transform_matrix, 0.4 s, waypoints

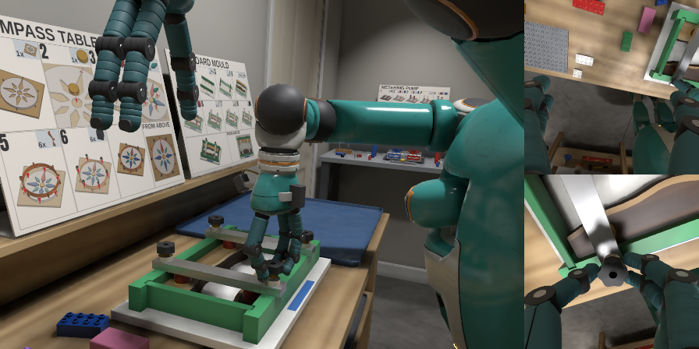R 394 107 962, 0 0 -100, -47 -88 0, 25, tips 0 -22 145, 12 21 147, -12 21 147. L 470 337 1199, 0 0 -100, 0 -100 0, 126, tips 0 75 145, 12 -74 147, -12 -74 147. Base. Camera 298 702 1218, 19 -96 -19, -98 -20 5
right matrix: 0.885 -0.466 -0.001 0.394 -0.466 -0.885 -0.003 0.107 0.001 0.003 -1.000 0.962; gripper: 0.025; thumb: 0.000 -0.022 0.145; index: 0.012 0.021 0.147; middle: -0.012 0.021 0.147
left matrix: 1.000 0.003 0.001 0.470 0.003 -1.000 -0.001 0.337 0.001 0.001 -1.000 1.199; gripper: 0.126; thumb: 0.000 0.075 0.145; index: 0.012 -0.074 0.147; middle: -0.012 -0.074 0.147
base: 0.000 0.000 0.000

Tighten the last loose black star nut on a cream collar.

right matrix: 0.795 -0.606 -0.002 0.394 -0.606 -0.795 -0.003 0.107 0.001 0.004 -1.000 0.962; gripper: 0.008; thumb: 0.000 -0.011 0.142; index: 0.012 0.012 0.144; middle: -0.012 0.012 0.144
